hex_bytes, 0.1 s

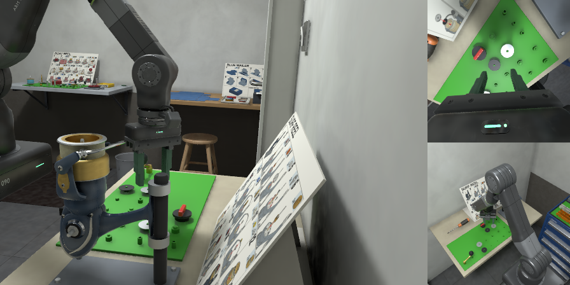R -120 274 739, -1 100 0, -78 -1 -63, 53. Base. Camera 373, 1 25 97, 100 -5 0

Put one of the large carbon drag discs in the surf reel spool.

7E87CE8B28108017C585C800800800
